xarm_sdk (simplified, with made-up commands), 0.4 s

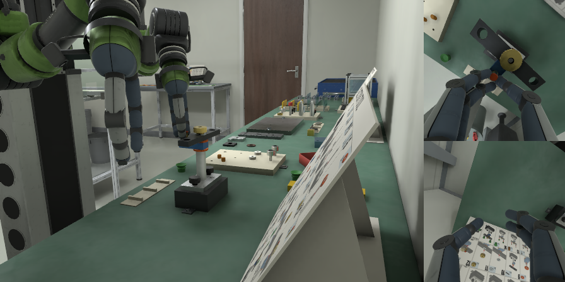R 442 -348 212, 0 0 -100, -50 87 0, 38, tips 0 -28 145, 12 27 147, -12 27 147. L 348 -20 162, 1 13 -99, 50 -86 -11, 1, tips 0 10 146, 12 -13 148, -12 -3 144. Base. Camera 711 -693 313, -39 89 -23, 92 39 -3
right.set_servo_cartesian([442.2, -348.0, 212.3, 180.0, 0.2, -150.0])
right.set_gripper_position(255)
right.move_thumb(0.0, -28.0, 145.3)
right.move_index(11.5, 27.1, 146.6)
right.move_middle(-11.5, 26.9, 146.6)
left.set_servo_cartesian([347.6, -20.4, 162.3, -173.7, -4.2, 29.6])
left.set_gripper_position(5)
left.move_thumb(0.0, 9.7, 146.1)
left.move_index(11.5, -13.0, 147.5)
left.move_middle(-11.5, -3.4, 144.4)
base.move(0.0, 0.0, 0.0)

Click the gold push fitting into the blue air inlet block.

right.set_servo_cartesian([442.1, -348.2, 212.1, 180.0, 0.1, -150.0])
right.move_thumb(0.0, -28.2, 145.8)
right.move_index(11.5, 26.7, 146.3)
right.move_middle(-11.5, 26.8, 146.6)
left.set_servo_cartesian([348.4, -21.0, 164.7, -173.7, -4.4, 29.6])
left.set_gripper_position(18)
left.move_thumb(0.0, 11.7, 146.2)
left.move_index(11.5, -14.5, 147.6)
left.move_middle(-11.5, -5.5, 144.5)
base.move(0.1, -0.1, 0.0)
